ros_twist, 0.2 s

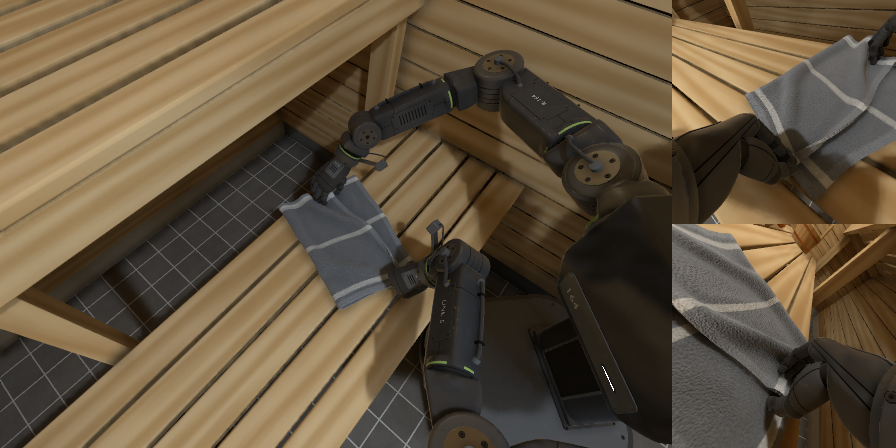R 481 -444 19, 5 -9 -99, 81 59 -2, 32, tips 13 17 105, 17 62 106, 4 61 105, -11 62 103, -23 64 92. L 336 -214 29, -19 -46 -87, -92 -24 32, 0, tips 12 -31 105, 17 -37 103, 3 -42 105, -11 -38 103, -23 -40 92. Camera 520 92 756, -5 -52 -85, -100 8 1

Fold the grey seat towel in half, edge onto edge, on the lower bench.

right_twist: {linear: {x: 0.012, y: 0.010, z: -0.003}, angular: {x: 0.00, y: 0.00, z: 0.00}}
right_gripper: {position: 0.021}
right_thumb: {thumb_x: 0.000, thumb_y: 0.024, thumb_z: 0.000}
right_index: {index_x: 0.000, index_y: -0.030, index_z: 0.000}
right_middle: {middle_x: 0.000, middle_y: -0.026, middle_z: 0.000}
right_ring: {ring_x: 0.000, ring_y: -0.029, ring_z: 0.000}
right_little: {little_x: 0.000, little_y: -0.024, little_z: 0.000}
left_twist: {linear: {x: 0.000, y: 0.000, z: 0.000}, angular: {x: 0.00, y: 0.00, z: 0.00}}
left_gripper: {position: 0.000}
left_thumb: {thumb_x: 0.000, thumb_y: 0.000, thumb_z: 0.000}
left_index: {index_x: 0.000, index_y: 0.000, index_z: 0.000}
left_middle: {middle_x: 0.000, middle_y: 0.000, middle_z: 0.000}
left_ring: {ring_x: 0.000, ring_y: 0.000, ring_z: 0.000}
left_little: {little_x: 0.000, little_y: 0.000, little_z: 0.000}
